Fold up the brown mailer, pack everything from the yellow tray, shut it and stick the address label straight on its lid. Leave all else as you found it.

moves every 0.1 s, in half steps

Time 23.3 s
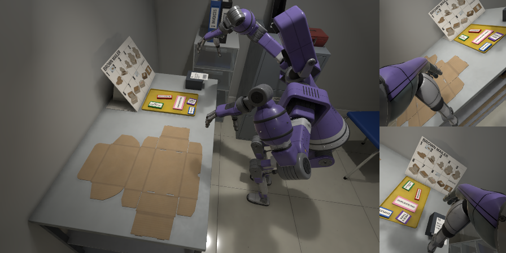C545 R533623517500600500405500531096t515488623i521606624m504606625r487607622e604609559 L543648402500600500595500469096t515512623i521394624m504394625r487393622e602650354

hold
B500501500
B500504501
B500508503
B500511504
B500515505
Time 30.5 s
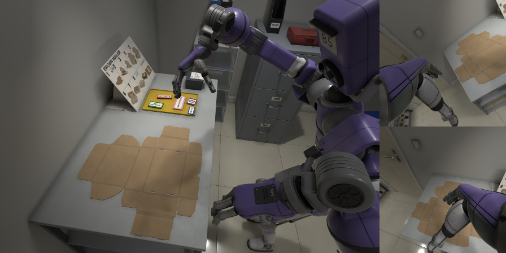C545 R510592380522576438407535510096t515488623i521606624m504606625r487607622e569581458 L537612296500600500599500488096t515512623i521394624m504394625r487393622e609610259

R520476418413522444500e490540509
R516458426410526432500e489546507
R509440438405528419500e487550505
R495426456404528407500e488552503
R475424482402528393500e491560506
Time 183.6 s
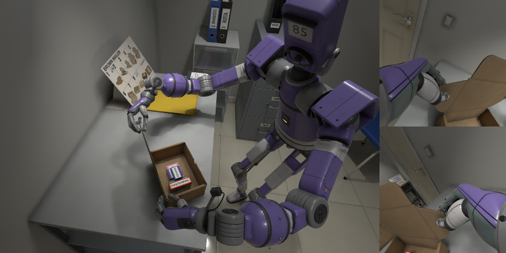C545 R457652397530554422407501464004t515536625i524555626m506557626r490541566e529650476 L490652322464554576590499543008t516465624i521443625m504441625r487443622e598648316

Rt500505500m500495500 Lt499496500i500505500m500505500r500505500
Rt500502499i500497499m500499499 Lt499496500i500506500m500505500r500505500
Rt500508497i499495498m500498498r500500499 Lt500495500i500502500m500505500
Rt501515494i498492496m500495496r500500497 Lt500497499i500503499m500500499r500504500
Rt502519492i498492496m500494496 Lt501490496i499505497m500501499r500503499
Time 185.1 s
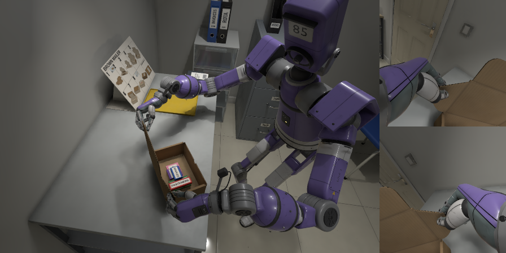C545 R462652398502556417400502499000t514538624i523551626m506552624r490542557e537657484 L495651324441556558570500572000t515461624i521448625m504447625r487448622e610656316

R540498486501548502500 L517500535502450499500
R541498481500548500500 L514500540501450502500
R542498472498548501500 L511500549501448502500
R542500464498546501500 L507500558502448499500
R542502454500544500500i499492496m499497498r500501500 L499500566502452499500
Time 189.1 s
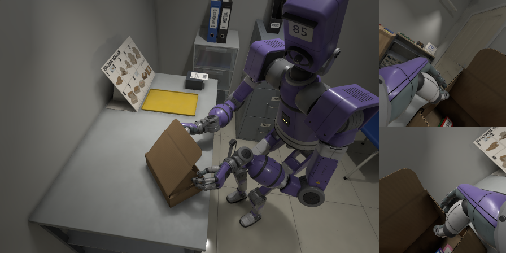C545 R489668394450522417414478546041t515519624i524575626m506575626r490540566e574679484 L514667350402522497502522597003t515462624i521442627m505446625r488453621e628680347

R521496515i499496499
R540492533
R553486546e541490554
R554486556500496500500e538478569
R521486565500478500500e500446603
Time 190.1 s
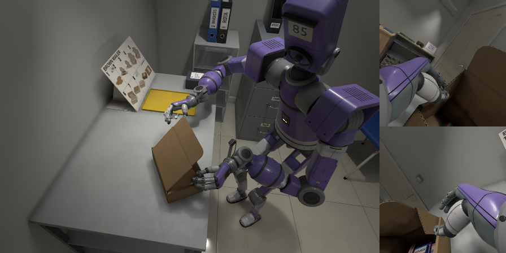C545 R491660418490537408402478502040t515519624i523574625m506574626r490540566e563645523 L514668350402522497502522597002t516462624i521445626m505446625r488453621e628680347

R482482501526486497500e434398515
R480480501526488497500e444406506
R480482501526490497500
R482484501527490499500
R483480498527488499500
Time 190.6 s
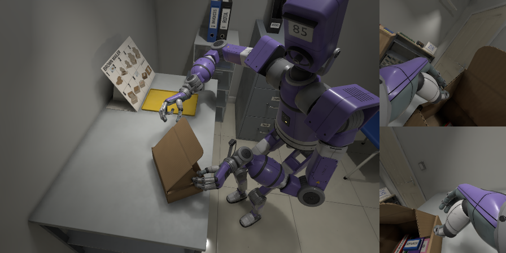C545 R487656419500557418403481487040t515519624i523575625m506574626r490540566e549623525 L514668350403522497502522597002t516462624i521445626m505446625r488453621e628680347

R484476496527486499500
R486476493527486499500
R485476491527486499500
R487478491525486500500
R489474488527484501500
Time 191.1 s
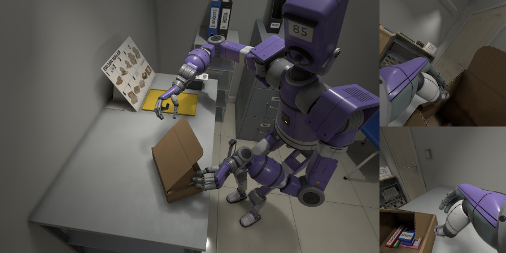C545 R483651418509574434405486472040t515519624i523575625m506574626r490540566e542616521 L514668350403522497502522597002t516462624i521445626m505446625r488453621e628680347

R492452471539470506500
R500428451548452510500 Lt498495499i500507498
R515414436545440515500
R528416433536438518500
R535422427532438519500
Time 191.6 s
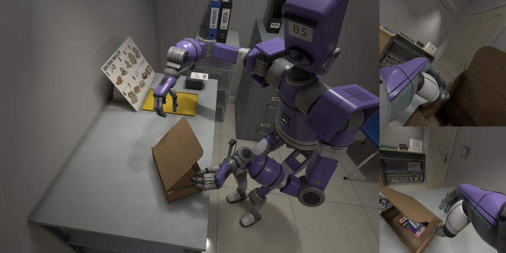C545 R487633405520594471429494430040t515519624i523575625m506574626r490540566e527611504 L514668350403522497502522597002t516463625i521445626m505446625r488453621e628680347

R538434422530440519500
R545450412526438520500
R553468408520440520500
R555490407515442519500e476476401
R555504409513446519500
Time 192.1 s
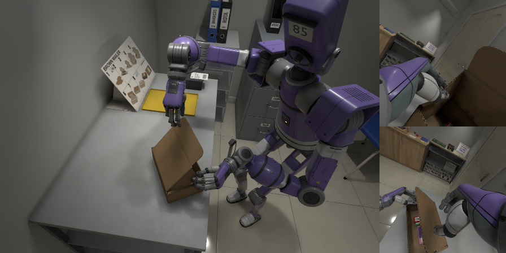C545 R499624383511599500476502403040t515519624i523575625m506574626r490540566e516603477 L514668350403522497502522597002t516462625i521445626m505446625r488453621e628680347

R556514405511448520500
R553514408509450518500
R533510442505468511500
R513504478
R498500501500500500500
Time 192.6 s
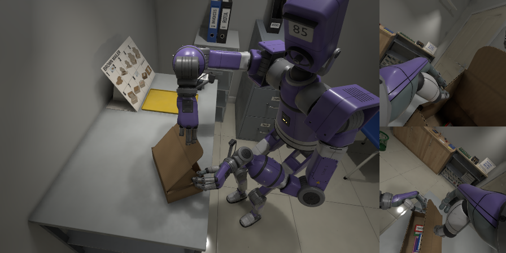C545 R507627368499600507504507400040t515519624i523575625m506574626r490540566e515601458 L514668350403522497502522597002t516463625i521445626m505446625r488453621e628680347

hold
hold
R511512510500508500500t500497500i500503500m500503499
R520526520500516500500t500491500i500508500m500509499
R524532527500520500500t500486500i500514500m500514500e499508544
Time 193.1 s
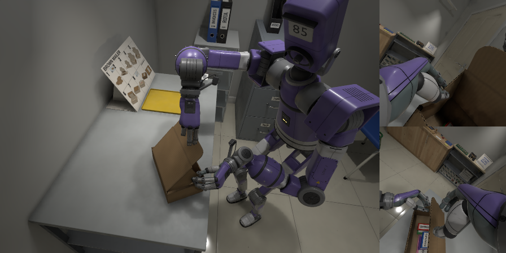C545 R510630371500600507497507400051t515514624i523580625m506580625r490540566e514603461 L514668350403522497502522597002t516463625i521445626m505446625r488453621e628680347

R521528526499520498500t500488500
R515518517
R505506505500504500500m500502500
hold
R500500500500500500500
Lt499495498i499505498
Lt500498500i500502500
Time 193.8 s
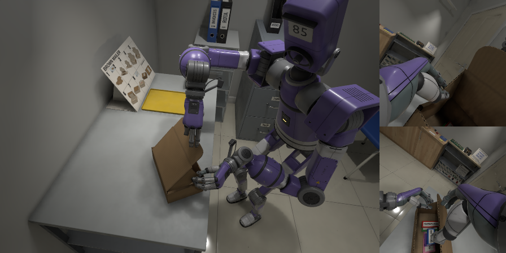C545 R512633374501600507489507401070t515504624i523589625m506589625r490540566e515603466 L514668350403522497502522597002t516463625i521444626m505446625r488453621e628680347

Lt500501500i500499500m500499500
Lt500502500i500499500m500498500r500498500
Lt500502500i500498500m500497500r500497500
Lt500503500i500498500m500497500r500496500
Ri501500501 Lt500505500i500493499m500494500r500492500
Lt499510500i500489499m500489501r500487501
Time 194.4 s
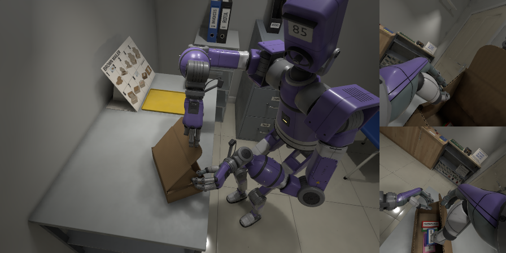C545 R512633374501600507489507401070t515504624i523589625m506589625r490540566e515603466 L514668350403522497503522597010t516467625i521441626m505442625r488448621e628680347

Lt499513499i500486499m500486500r500484501
Lt499512499i500488499m500487500r500482500
Li500493500
Lt500503500
hold
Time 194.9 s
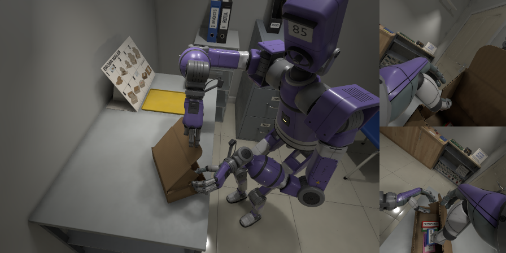C545 R512633374501600507489507401070t515504624i524589626m506589625r490540566e515603466 L514668350403522497503522597040t515481624i521425625m505426625r488426621e628680347

Ri500500499
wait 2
L504500501
L527496508
L553492513
R500500500 L570486517e559496495
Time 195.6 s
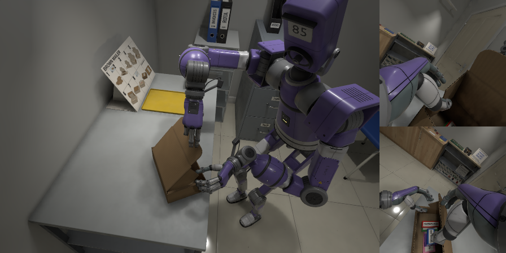C545 R512633374501600507489507401070t515504624i524589625m506589625r490540566e515603466 L520667351403522497503522597040t515481624i521425626m505426625r488426621e633680347

Ri500500501 L573484510500504500500e565486479
L563486473500524500500e582450419
R502504501 L547488434498544501500e593400356
R518520508498500501500 L526486419496556493500
R537538515 L506488426493556481500e545352362
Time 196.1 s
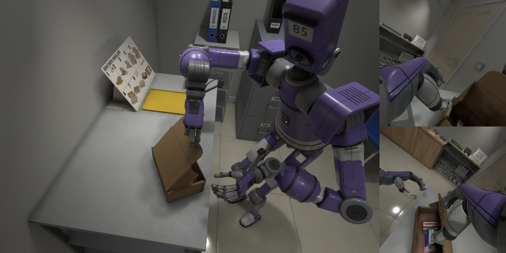C545 R514634374500600506489506401070t515504624i523589626m506589625r490540566e515604468 L534664343406524523529523593040t515481624i521425626m505426625r488426621e652662322

R545548521496500499500 L485486442486552471500e506360389
R542550520494500500500 L471486452480546464500
R533544514 L468488463481532468500
R524534512498500501500 L472490472483524473500m499500500
R519530511498500501500i501498499 L476494479485520475500
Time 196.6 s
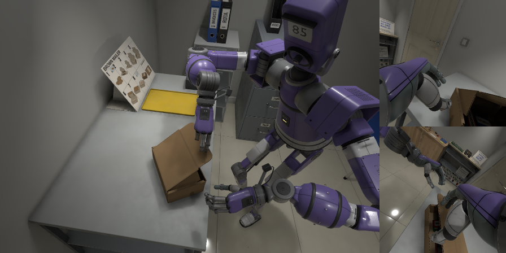C545 R523645378500600502489502401070t515504624i523590626m506589625r490540566e515611474 L528662333429552548565522573040t515481624i521425626m504425625r488426621e648634302

R517528510496500501500 L477494481486518477500
R517528508 L475494484486518477500
R516530506498498499500 L473494482488520476500
R516532504498498499500 L473494482488520476500
R516532504498500501500i500499501 L473494482488518476500
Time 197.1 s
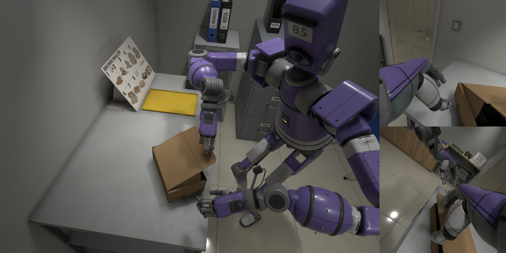C545 R527653380500600499489499401069t515504624i524589625m506589625r490540566e516616478 L522661328450570551580515558040t515481624i521425626m504426625r488426621e638624297

R514532505498500501500 L471496485494518477500
R512530505498500501500e504512509 L465498486500518475500
R509532504496500501500e505512511 L464500487504518474500
R509534502 L462500487508516475500
R516548504496500499500 L452512492526510475500
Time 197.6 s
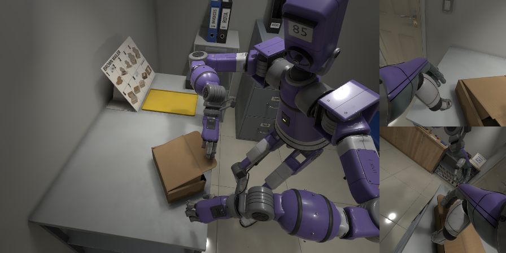C545 R530661381499600497489497401070t515504624i524589626m506589625r490540566e518620480 L515661325475578557589496544040t515481624i521425626m504426625r488426621e623621297

R520554505 L443518494545502476500
R514540505 L445526502556494477500
R504518501 L450528505561488480500
R500502500498498501500 L452530506561486482500
Ri500501500 L456528507556486485500e441534536
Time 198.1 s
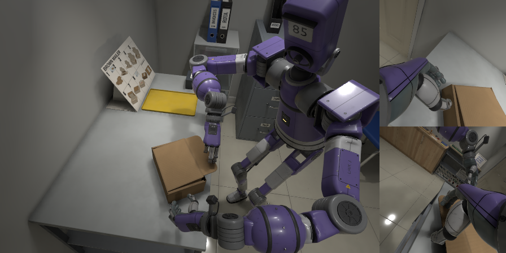C545 R533669381499600495489495401069t515504624i524588626m506589625r490540566e519625482 L501666327485546587583458536040t515481624i521425626m504426625r488426621e603631304

R500500500500500500500 L470518506537490490500
Ri499501500 L490508501
hold
L502500499
Ri500500499
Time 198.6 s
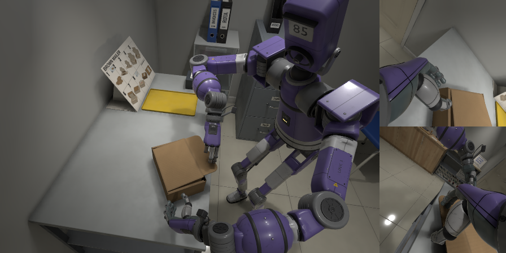C545 R533669381499600495489495401070t515504624i523589626m506589625r490540566e519625482 L498668328483532593580449532040t515481624i521425626m504426625r488426621e599633307

L495504505t500503500i500498500m500497500r500497500
R502504501 L479518532499500498500t500508500i500492500m500492500r500491500
R502508501 L463534563501498496500t500514500i500487500m500487500r500486500
R505510503i500500501 L454542578t500517500i500483500m500484500r500483500
R505508503 L460538570501498498500t500515500i500485500m500485500r500486500
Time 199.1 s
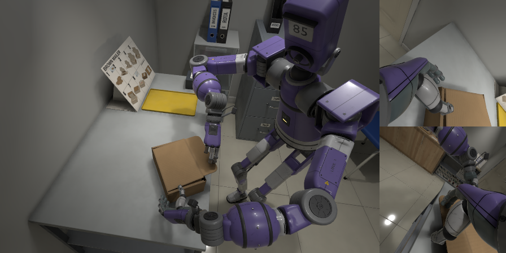C545 R533670382499600495489495401070t515504624i523589625m506590625r490540566e520626482 L491674338483532593579448532066t515494624i521412626m504413625r488412621e593636312

R505510503 L475530556r500491500
R503512503500498500500 L489524544
R503508503 L496520534e497506503
Rm501500500 L501522527
L504522515
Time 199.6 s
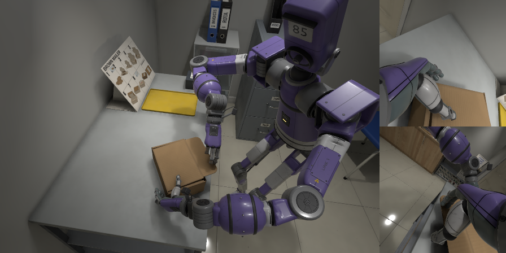C545 R534672382499600494490494401070t515504624i523589626m506590625r490540566e520627483 L488680350483532593578447533085t515503624i521403626m503403625r488403621e590639315

L508520508
L507514502
hold
Lt495499500
Rm499500500 Lt493498500
R500502500
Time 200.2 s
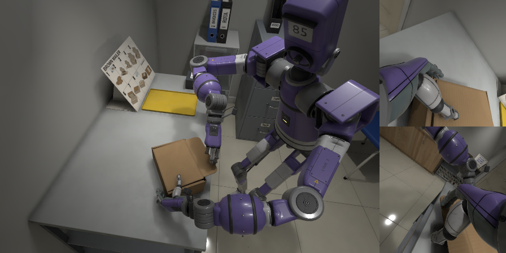C545 R534672382499600495490495401070t515504624i523589626m506590625r490540566e520627483 L489683350483531593578447532086t519504624i521403626m503403625r488403621e591641316

R500518500 Lt492498500
R498536501500502500500 Lt491498500
R489544497 Lt491498500
R482544494
R476542494 Lt492498500
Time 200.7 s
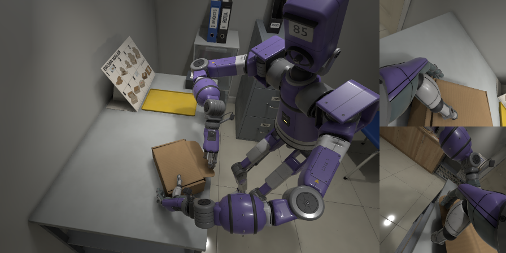C545 R532680381499600493490493401069t515504624i523589626m507588624r490540566e521631483 L489682350482531593578447533085t517503625i521403626m503403625r488403621e591641316

R472538495 Lt491498500
R469530493m499502502 Lt491498499
R474524494 Lt490497499
R499512504e499498498
R529498515m498502501 L502502499t489497499
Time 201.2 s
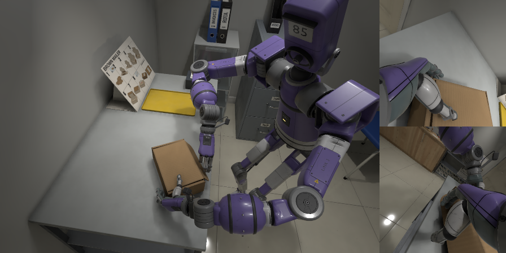C545 R530684381499600494490494401070t515504624i523589626m507589626r490540566e521632482 L489682351483531593578446532086t516504624i521403626m503403625r488403621e591641316

R545488521 L505484503494502510500
R549482522m498501500 L510468506490502517500
R549480522 L509472504493502514500
R547480523 L504486501498502507500t501500501
R531488517m501499499 Lt507502501
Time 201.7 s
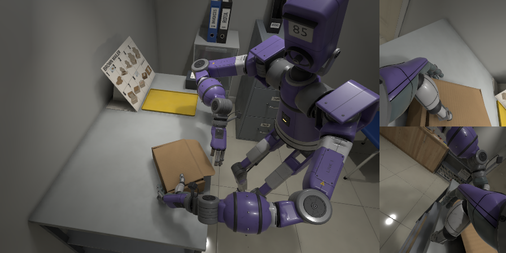C545 R542680387499600494489494401070t515504624i523589626m505590626r490540566e523633486 L490678351481534592583454533083t508501624i521403626m504403625r488403621e594639313

Lt508502501
hold
Lt503501500
hold
R491502496 L500502500501500502500t500500499
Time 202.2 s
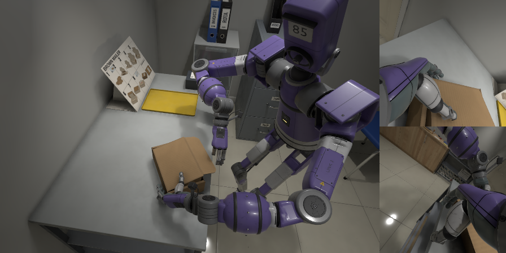C545 R542680387499600495489494401070t515504624i523589626m506589625r490540566e523633486 L490678351481534592583455533085t516504624i521403626m504403625r488403621e594640313

R482504492 L502502499t499500500
R480502493 L501498498500498500500
R482498494 L499494498501498496500
R482492494 L498492499502500493500
R480486493 L495490497504500491500
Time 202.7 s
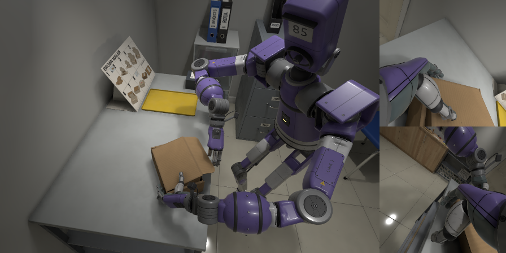C545 R538679385499600495489494401069t515504624i523589626m507588625r490540566e522632485 L490677351482533593581452533085t515504624i521403626m504403625r488400621e594639312

R477484490e492480492 L493488498505500486500
R474484488 L493488498507500486500r500504501
R470484489m499502501 L496490499507500486500r500506501
R471484491 L496492501505502486500r500508502
R478488493 L497494503503502489500r500510502
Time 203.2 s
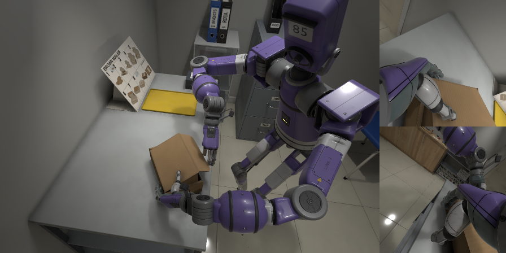C545 R532675383499600495490494401069t515504624i523589626m507587626r490540566e520628484 L489674350485531594575442531086t515504625i521403626m504403625r488396620e590636314

Rm498503500 Lr500511502
Rm498504500 Lr500513502
Lr500514502
Rm498505499 Lt500499500r500514502
R496500499 Lr500515501
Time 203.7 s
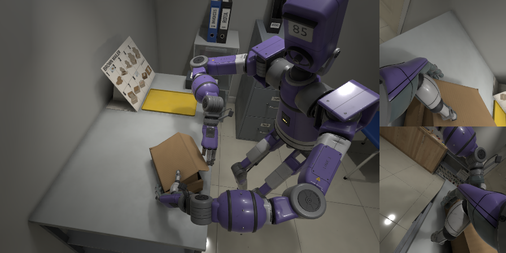C545 R531675383499600494490494401069t515504624i523589626m507588625r490540566e520627484 L488674350486531594575441531086t516504624i521403626m504403625r488399621e589635314

Rm497505499 Lr500515501
Lt499498500
Lr500513501
Lt498498500
Lr500513501
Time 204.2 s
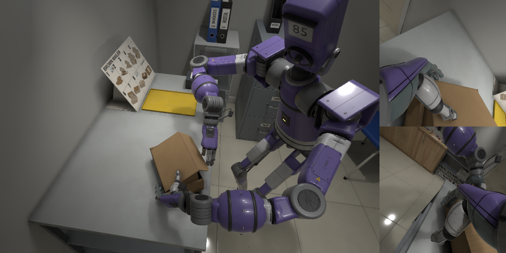C545 R531675383499600494490494401070t515504624i523589626m506590625r490540566e520627484 L488674350486531594575441530086t516504624i521403626m504403625r487403621e589635314

Rm498503500 Lt497498500
L502496501501500498500
L500488500503500495500
R495498497 L498480501504500491500t497498500r500511501
Rm499503500 L499476502505500488500
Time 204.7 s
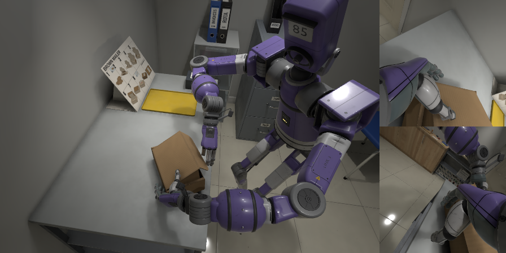C545 R531675382499600494490494401070t515504624i523589626m506590625r490540566e520627483 L488671350487530595572437530084t513502624i521403626m504403625r487406622e588634314

L503478503504500491500t501501500r500508501
R496500499m499502500 L507486504r500506500
L512494505r500504500
R496498499 L514496507r500504500
Rm499501500 L514496507r500504500
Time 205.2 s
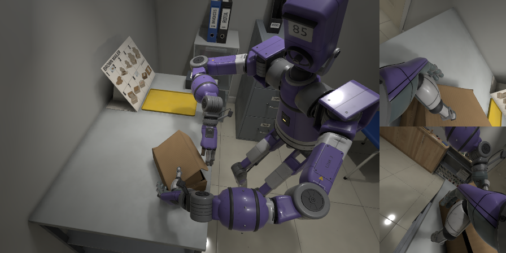C545 R530674382499600494490494401070t515504624i523589626m506590625r490540566e520627483 L490668351487529595570435529085t514503624i521403626m504403625r487405622e589632313

hold
Lr500505501
Lr500505501
hold
R493498498m500501500 Lr500505501
R483496492 Lr500504501
R474494488
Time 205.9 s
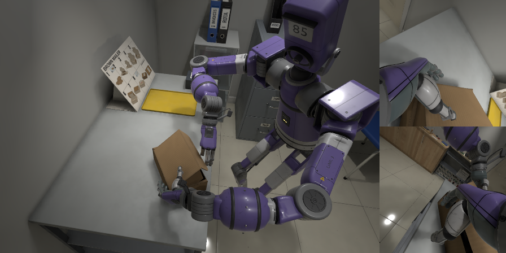C545 R529674382499600495490494401070t515504624i523589626m507589625r490540566e520627483 L491668351488529595570435529085t514503624i521403626m504403625r488403622e589632312

R472496487
R472500487 Lr499505500
R472502489m499502500 Lr499504500
R477500491
Rm498502500
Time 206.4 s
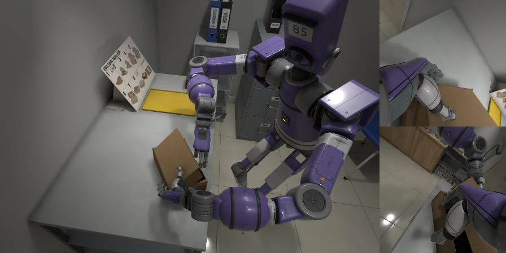C545 R523674379499600495490495401070t515504624i523589626m507589625r490540566e519626480 L490668351488529595570435529085t514503624i521403626m504403625r488403622e589632312

hold
hold
L502502501501500502500
L512510499493496514500e527502483
L522518498487494530500
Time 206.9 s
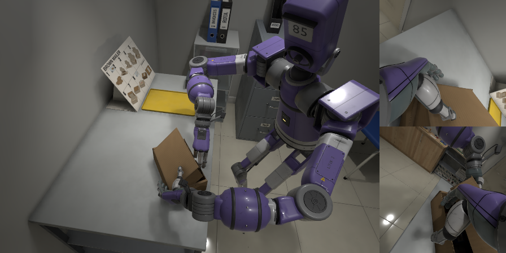C545 R522674379499600494490494401070t515504624i523589626m506590625r490540566e519626480 L491669351486530594573438531085t514503624i521403626m504403625r488404622e591632311

R500498500m499501500 L525526502483494539500r499502500
L520532505483498537500
R500498500 L512524505488500524500t495499500
Lt492498500r499500500
Rr500501501 Lt488498500
